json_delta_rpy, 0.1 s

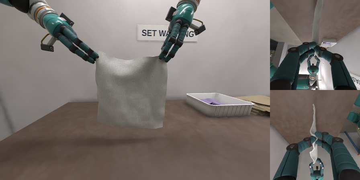R 518 -129 328, 0 38 -92, -100 1 0, 0, tips 0 -6 143, 12 7 146, -12 7 145. L 522 109 324, -2 -74 -67, 100 -2 -1, 0, tips 0 6 144, 12 -4 145, -12 -7 146. Base. Head -4 14. Camera 201 -7 291, 97 -7 -24, -7 -100 0

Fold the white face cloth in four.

{}
